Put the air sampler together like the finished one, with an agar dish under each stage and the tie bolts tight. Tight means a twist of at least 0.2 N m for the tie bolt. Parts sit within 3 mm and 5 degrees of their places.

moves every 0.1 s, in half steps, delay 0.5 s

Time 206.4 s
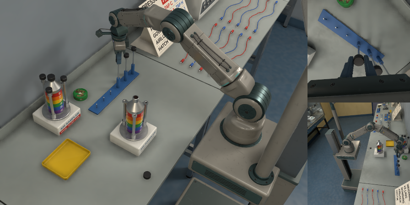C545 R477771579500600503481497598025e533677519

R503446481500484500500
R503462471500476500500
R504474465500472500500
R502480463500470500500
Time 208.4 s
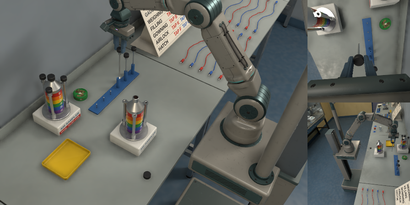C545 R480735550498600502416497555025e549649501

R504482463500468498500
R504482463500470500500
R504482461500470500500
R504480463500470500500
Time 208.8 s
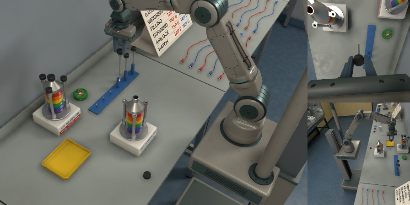C545 R481731541498600501406497535025e553645498

R504482463498470500500
R504482463498470500500
R506482463500470500500
R506482461500470500500
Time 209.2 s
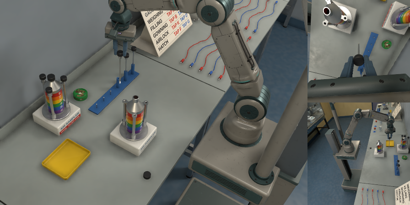C545 R482727533498600501401498512025e557642495

R507488458500470500500
R509492458500470500500
R514496459500472500500
R516498461500474498500
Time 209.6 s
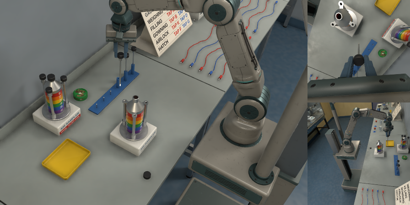C545 R483723525497600500401497490025e561640493

R515498465500478498500
R513500469500480500500
R512502474500484500500
R509502478500486500500
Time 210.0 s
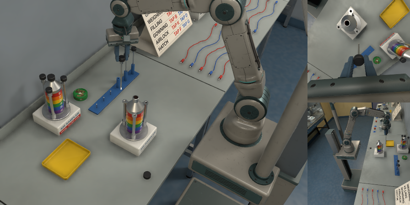C545 R485721517497600500405497468025e565637490

R505504483500488500500
R504506487500492500500
R503508493
R502510498
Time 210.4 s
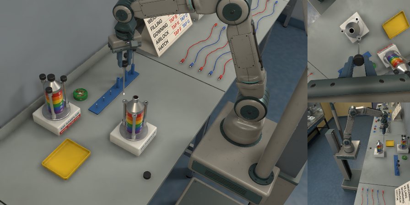C545 R488720509498600499412498452025e569635487

hold
R500502500
hold
hold
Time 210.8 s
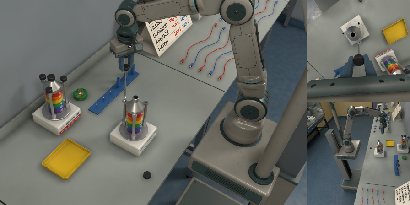C545 R490721505498600499417498445025e570634486

R498502500
R498504500
R498504500
hold
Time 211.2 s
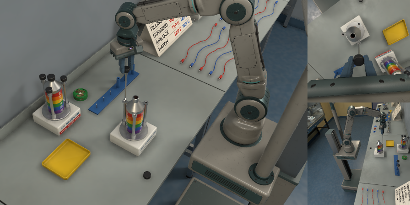C545 R490723505498600499417498445025e570634486

R500502500
hold
R500500500
hold
hold
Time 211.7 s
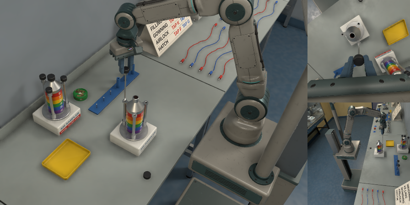C545 R490724505498600499417498445025e570635486

R500502500
R500506500
R500508500
R500508500
R502510500
R502512500e497504494
R500512500
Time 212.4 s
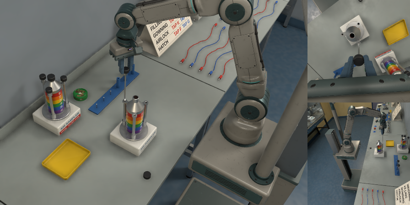C545 R490724505498600499417498445025e569635486

R500510500
R500510500
R500510502
hold
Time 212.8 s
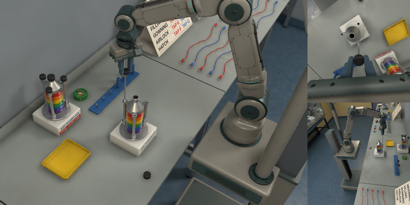C545 R490726505498600499417498445025e569635486

hold
hold
R500506500
R500512500
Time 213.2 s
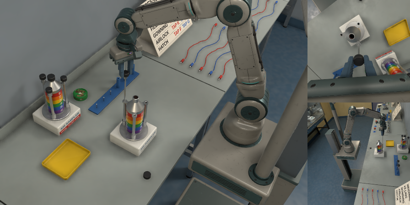C545 R490728505498600499417498445025e568636486

R502522500
R502528500
R500532500
R500532502
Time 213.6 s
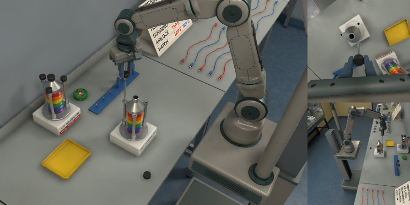C545 R490729505498600499417498445025e568636486

R502534502500500502500
R502532500
R500530500
R500532500
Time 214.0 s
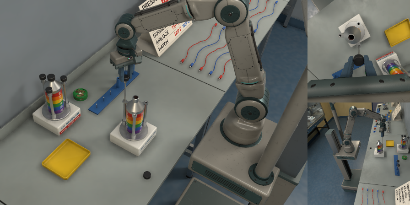C545 R490734505498600499417498445025e566636486

R500532500
R500532500
R502532500
R500532500
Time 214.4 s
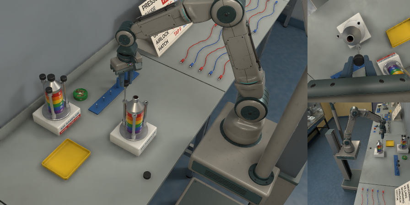C545 R490741505497600499417497445025e564638487

R500530500
R500530500
R500524500
R500516500
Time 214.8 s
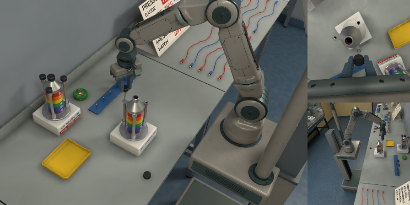C545 R490748505497600499417497445025e561639488

hold
R500502500
hold
hold
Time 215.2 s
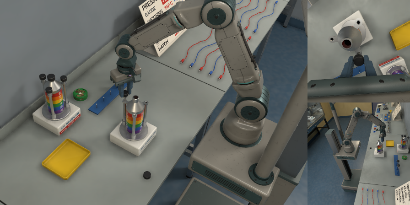C545 R490755505497600499417497445025e558641490

R500502500
R500504500
R500506500
R500506500
R500506500
R500504500
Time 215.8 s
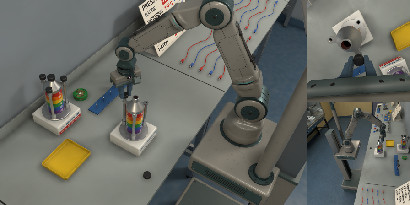C545 R490757505497600499417497445025e556642490

hold
hold
R498502500
hold
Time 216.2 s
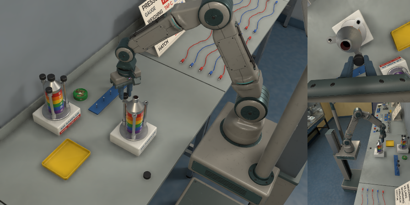C545 R490758505497600499417497445025e556642490

hold
R498504498
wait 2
R500504500498508500500
R500504500498520500500
R500504500500534500500
R500504500500546500500e493500481
R500504500500566500500
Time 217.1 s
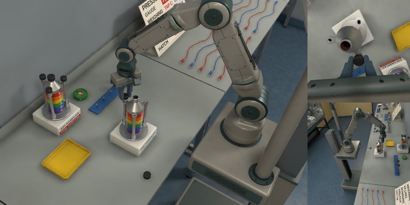C545 R490758505497600499417497445025e556643490

R500504500500584500500
R500504500500594500500
R500504500500596500500
R500504500500596500500
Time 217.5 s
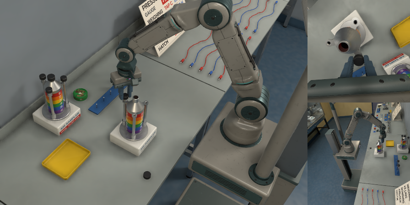C545 R490758505497600499410497456025e555643490

R500504500500596500500
R500504500500596500500
R500504500500598500500e489506469
R500504500500598500500
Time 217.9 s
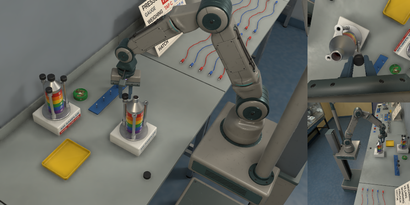C545 R489758505497600501401497511025e554643485

R500504500500596500500
R500504500500596500500
R502504500500596500500
R502504500500596500500e489508469
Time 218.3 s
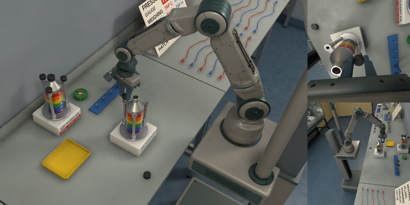C545 R488758505499600503431497572025e553643480

R502504500500592500500
R502504500500576500500
R502504500500556500500
R502504500500532500500
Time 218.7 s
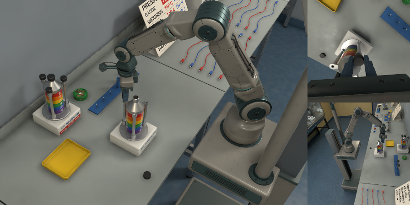C545 R488758506501600503494497600025e551644475

hold
hold
R500504500500520500500
R500504500500542500500
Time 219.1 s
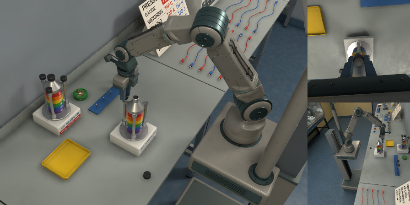C545 R488759507502600502554497584025e549645469

R500504500500564500500
R500504500500582500500e487514468
R500502500500592500500
R500502500500594500500
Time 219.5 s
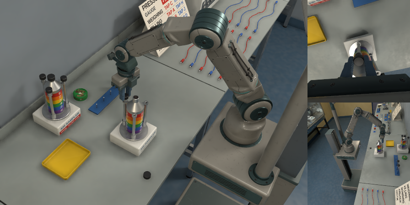C545 R488759507502600502565497576025e549646468

R500502500500594500500
R500502500500594500500
R500502500500594500500
R500502500500592500500e484524462
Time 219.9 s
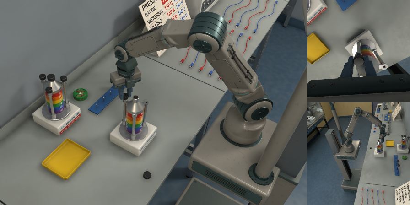C545 R489759508503600501591497541025e547647464

R500502500500592500500
R500502500500594500500
R500502500500594500500
R500502500500594500500
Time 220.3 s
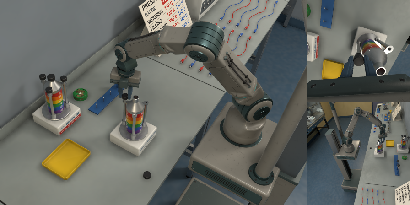C545 R490759508503600499597497475025e545651458

R500502500500594500500e484532464
R500502500500594500500
R500502500500594500500
R500502500500590500500
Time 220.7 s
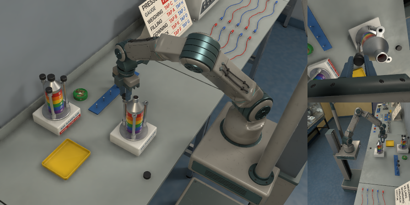C545 R490759507501600497560497420025e542655450

R500502500500574500500
R500502500500554500500
R500502500500530500500
hold
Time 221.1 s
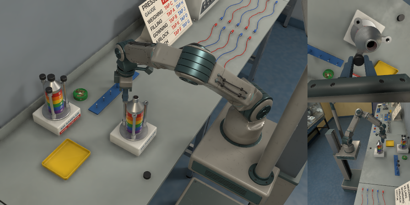C545 R491759506499600497496497400025e539661444

hold
R500502500500500500514
R500502500500500500510
hold
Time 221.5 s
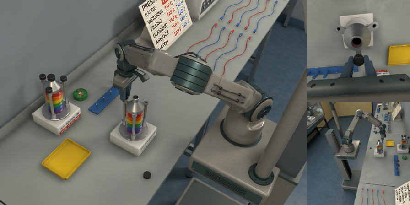C545 R491759506498600498445497417025e536666439

hold
hold
hold
R500490500
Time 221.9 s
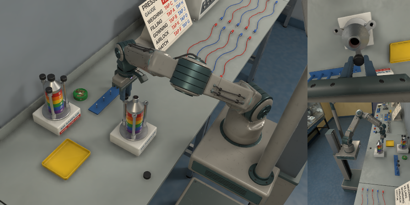C545 R491759506498600498441497419026e536666439

R500480500e503498495
R500468500
R500460502
R501450506500496500500
R500446510500490500500
R497462519500480500500
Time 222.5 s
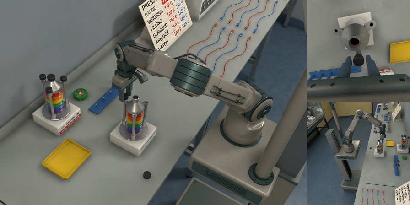C545 R490758505498600498441497419035e536666439

R494482527500470500504
R495496533500466498500
R495498533500464500497
R495498533500464500500
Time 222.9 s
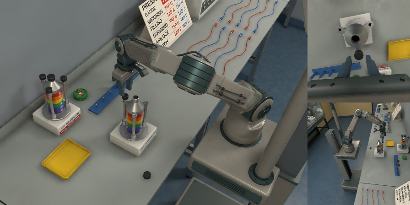C545 R490750506497600498442497419035e539663439

R495498533500466500500
R497502533500466500500
R495500533500464500500
R495500531500464500500
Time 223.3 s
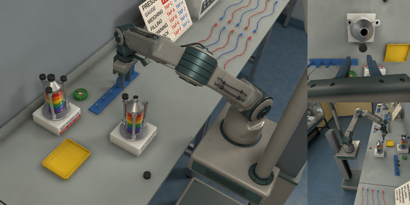C545 R490745511498600498459497409039e539660444

R495500531500464500500e492500528
R495500533500466500504
R497502533500466500500
R498502535500464502500
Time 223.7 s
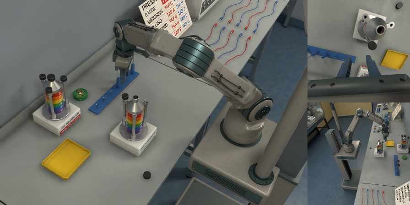C545 R489745519499600497484497401036e538658451

R500504535500464500500
R502506536500466500500
R500508538500466500500
R502508538500466500500
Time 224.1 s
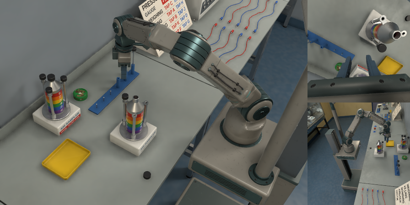C545 R488745526500600497510497401036e536658458

R502506538500466500503
R502508536500466500500
R500508536500466500497
R500506536500466500500e493508530
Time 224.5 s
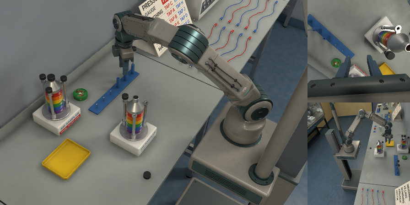C545 R487746534501600497536497407040e535658465

R500506535500466500500
R500506535500466502500
R502506534500466502500
R502506536500466500500
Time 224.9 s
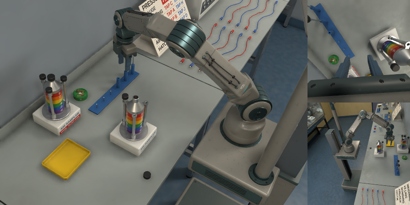C545 R488747542502600497558497419043e534658473

R500506536500464500500
R500506536500464500504
R502506536500466500500
R502508534500466500500
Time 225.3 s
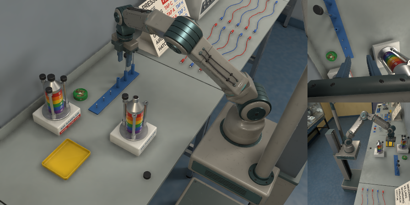C545 R487749550502600498577497436038e533660480

R500508535500466500500
R500506536500466500500
R500506536500466500500
R500506536500466500503
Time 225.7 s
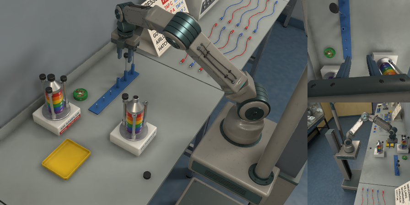C545 R487750558503600498591497459041e533661487

R500506536500466500500e497516529
R502506536500466500497
R502506536500466502500
R500506536500466502500
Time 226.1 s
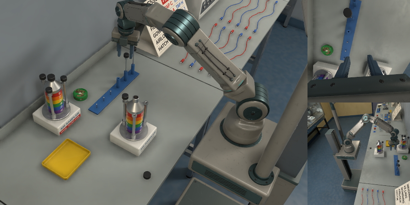C545 R487752565503600499598497483042e532663494

R500508536500466500500
R500510535500464500500
R502508536500464500500
R502506536500466500500
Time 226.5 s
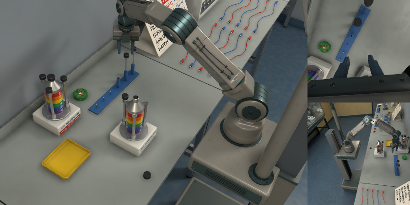C545 R486753573504600499600497508044e532666501

R500506536500466500504
R500506535500466500500
R501508532500468500497
R501510530500472502500
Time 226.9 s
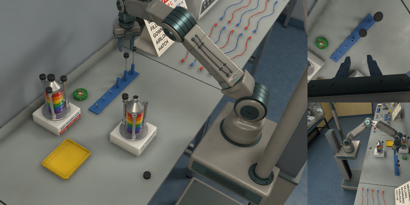C545 R486755581503600500594497534040e533669509

R498516527500476502500
R499530518500482500500
R500540510502490500500
R501540504
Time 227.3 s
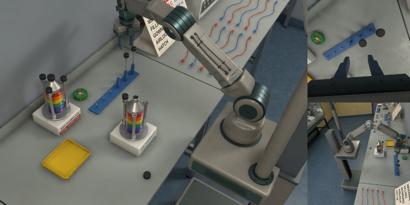C545 R486756588503600501582497557044e534674516

R500534502
R500526500
R500522500
R500516500
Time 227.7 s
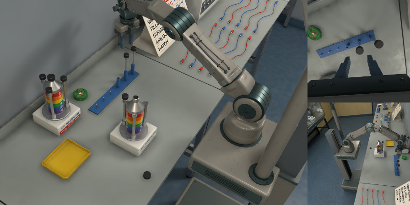C545 R486760593502600501571497571042e534678522

R500514500
R500508500
hold
hold
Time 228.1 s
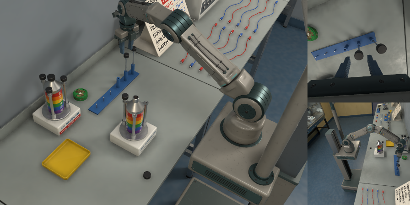C545 R486767594503600502570497572042e533681523

R502508500500500500496
R502518500498500500493
R500522500e492514501
R500516502
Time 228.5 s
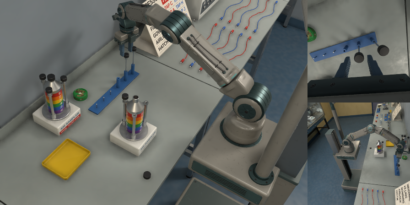C545 R486770594503600502570497572042e533682523

R500510500
hold
hold
R500498500500500500465
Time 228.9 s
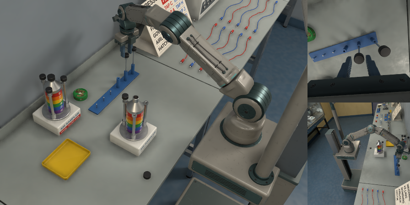C545 R486773594502600501570498572035e533683524

hold
hold
hold
hold
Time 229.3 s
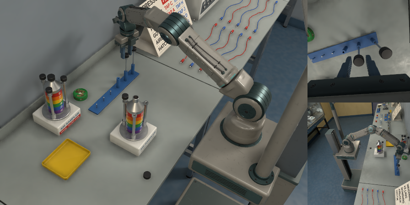C545 R486775594502600501570498572035e531684524

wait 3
R500494500
R500488498
R500480498
R502474498
R502462500
R500452498
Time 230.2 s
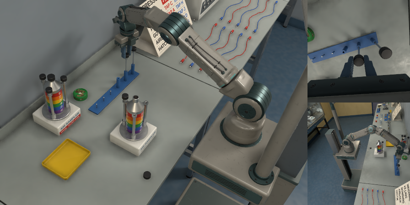C545 R486774594502600501570498572025e532684524

R500438498
R500430498
R501426496500496500500
R503430493500492500500
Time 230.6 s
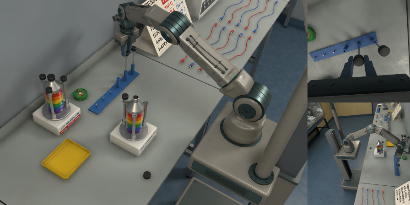C545 R486771594502600501570498572025e532682523

R506448485500482500500
R508468476500472500500
R510482472500466500500
R512486472500466500500
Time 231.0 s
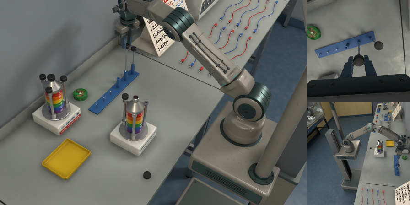C545 R486758594502600501570497572025e534677522

R514488471500466498500
R511488470500466498500e510474474
R511488470500466500500
R509488470500466500500
